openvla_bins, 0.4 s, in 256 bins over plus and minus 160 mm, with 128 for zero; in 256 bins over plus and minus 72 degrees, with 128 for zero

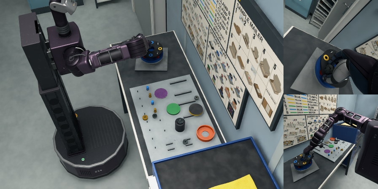R 13 -257 2073, 6 63 77, 26 -76 60, 34, tips 13 16 104, 19 62 105, 6 63 105, -8 33 55, -18 33 50. Base. Camera 1577, -7 -62 -78

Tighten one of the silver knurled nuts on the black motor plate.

129 128 128 128 120 118 110 128 128 128 128 128 128 128 128 128 128 128 128 128 128 128 128 128 128
